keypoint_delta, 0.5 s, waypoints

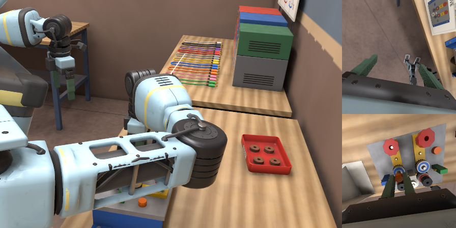R -53 515 776, 1 100 0, -17 0 -99, 21. L -334 446 1033, 0 100 0, 62 0 -78, 110. Base. Camera 654, 2 45 89, 100 -6 0

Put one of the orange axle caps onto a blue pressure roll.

R500523500497501479504501521 L500500500 B500500500
